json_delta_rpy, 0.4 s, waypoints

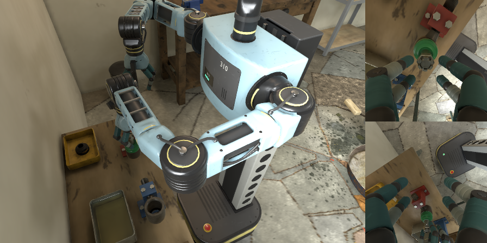R 309 -238 226, 0 1 -100, -87 50 1, 56, tips 19 -36 131, 19 36 131, -19 37 131, -19 -36 131. L 402 -43 156, 0 0 -100, -88 -47 0, 38, tips 19 27 132, 19 -27 131, -19 -26 131, -19 26 131. Base. Camera 457 494 778, -28 -63 -72, -91 41 0

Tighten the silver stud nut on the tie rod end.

{"right": {"position": {"x": 0.0, "y": 0.1, "z": 0.0}, "rotation": {"roll": -0.1, "pitch": 0.0, "yaw": 0.0}, "thumb": {"thumb_x": 0.0, "thumb_y": 0.1, "thumb_z": 0.0}, "index": {"index_x": 0.0, "index_y": 0.4, "index_z": 0.0}, "middle": {"middle_x": 0.0, "middle_y": -0.3, "middle_z": 0.0}, "ring": {"ring_x": 0.0, "ring_y": 0.3, "ring_z": 0.0}}, "left": {"position": {"x": -9.3, "y": -12.2, "z": 0.6}, "rotation": {"roll": 0.1, "pitch": 0.0, "yaw": 52.3}, "index": {"index_x": 0.0, "index_y": 0.1, "index_z": 0.1}, "middle": {"middle_x": 0.0, "middle_y": 0.1, "middle_z": 0.1}, "ring": {"ring_x": 0.0, "ring_y": -0.1, "ring_z": 0.1}}}
